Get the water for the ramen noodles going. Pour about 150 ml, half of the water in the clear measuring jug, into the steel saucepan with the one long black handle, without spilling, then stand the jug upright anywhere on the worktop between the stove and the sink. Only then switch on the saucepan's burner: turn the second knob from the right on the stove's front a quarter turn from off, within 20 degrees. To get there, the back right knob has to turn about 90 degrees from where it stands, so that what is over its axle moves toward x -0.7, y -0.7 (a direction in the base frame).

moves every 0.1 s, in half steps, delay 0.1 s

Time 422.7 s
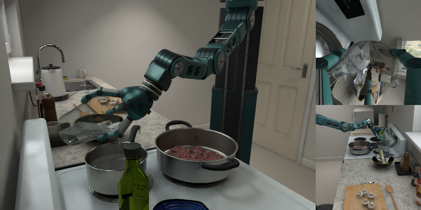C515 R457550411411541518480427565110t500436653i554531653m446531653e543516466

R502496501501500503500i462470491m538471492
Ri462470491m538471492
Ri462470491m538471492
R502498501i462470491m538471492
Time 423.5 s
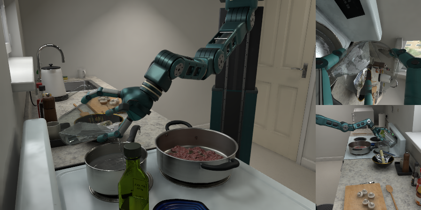C515 R457550411410540518480427565110t500436653i554531653m446531653e543516466

Ri462470491m537471492
Ri462470491m537471492
Ri462470491m537471492
Ri462470491m537471492
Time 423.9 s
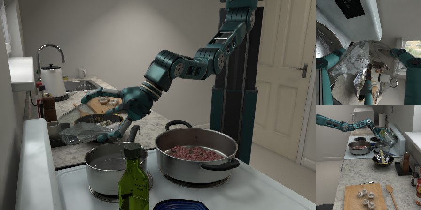C515 R457550411410540518480427565110t500436653i554531653m446531653e543516466

Ri462470491m537471492
Ri462470491m537471492
Ri462470491m537471492
Ri462470491m537471492
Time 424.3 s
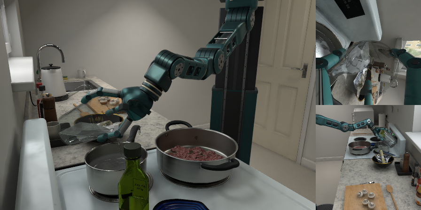C515 R457550411410540518480427565110t500436653i554531653m446531653e543516466

Ri462470491m537471492
Ri462470491m537471492
Ri462470491m537471492
Ri462470491m537471492
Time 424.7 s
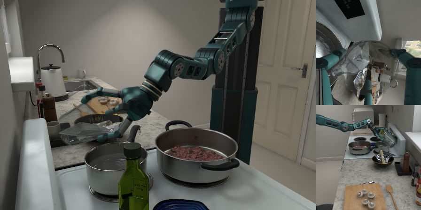C515 R457550411410540518480427565110t500436653i554531653m446531653e543516466

Ri462470491m537471492
Ri462470491m537471492
Ri462470491m537471492
Ri462470491m537471492
